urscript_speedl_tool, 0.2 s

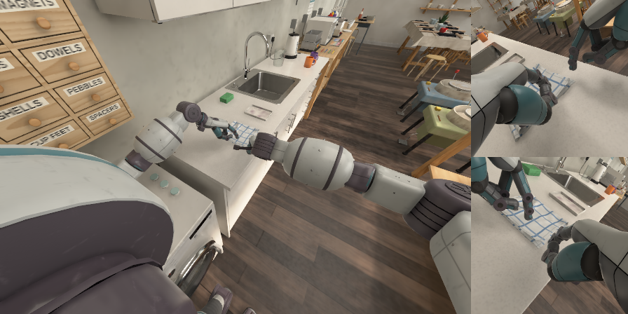R 83 597 533, -9 99 11, 19 -9 98, 0, tips 45 96 117, 40 136 150, 8 50 80. L -65 584 627, 13 99 -5, -82 8 -57, 0, tips 44 -96 117, 40 -136 150, 7 -50 80. Head 33 49. Camera 1534, 0 75 66, 100 0 0

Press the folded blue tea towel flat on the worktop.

speedl(in_tool([-0.002, 0.000, -0.001, 0.00, 0.00, 0.00]), a=5) # right
rq_move(255) # right
set_thumb([0.000, 0.000, 0.000]) # right
set_index([0.000, 0.000, 0.000]) # right
set_middle([0.000, 0.000, 0.000]) # right
speedl(in_tool([-0.007, 0.000, 0.000, 0.00, 0.00, 0.00]), a=5) # left
rq_move(255) # left
set_thumb([0.000, 0.000, 0.000]) # left
set_index([0.000, 0.000, 0.000]) # left
set_middle([0.000, 0.000, 0.000]) # left
set_head([0.00, 0.00])
